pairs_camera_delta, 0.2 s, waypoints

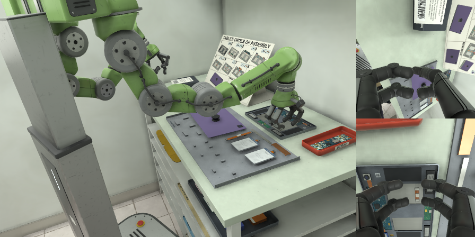R 398 28 988, 12 88 45, -94 25 -24, 30, tips 18 -29 131, 18 17 131, -18 18 131, -18 -20 130. L -68 -229 1278, 59 72 36, 79 -60 -9, 0, tips 0 0 147, 18 -11 108, -18 -11 108, -18 11 109. Base. Camera 540, -12 -89 -45

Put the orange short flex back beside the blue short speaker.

R: position x=+1 y=+10 z=+2 rotation rx=+0.6 ry=+0.0 rz=-0.1 grip=-15 thumb thumb_x=+0 thumb_y=+12 thumb_z=+0 index index_x=+0 index_y=-4 index_z=+0 middle middle_x=+0 middle_y=-5 middle_z=+0 ring ring_x=+0 ring_y=+7 ring_z=+0 | L: position x=+0 y=+0 z=+0 rotation rx=+0.0 ry=+0.0 rz=-0.2 thumb thumb_x=+0 thumb_y=+0 thumb_z=+0 index index_x=+0 index_y=+0 index_z=+0 middle middle_x=+0 middle_y=+0 middle_z=+0 ring ring_x=+0 ring_y=+0 ring_z=+0 | base forward=+0 left=+0 turn_left=+0.0
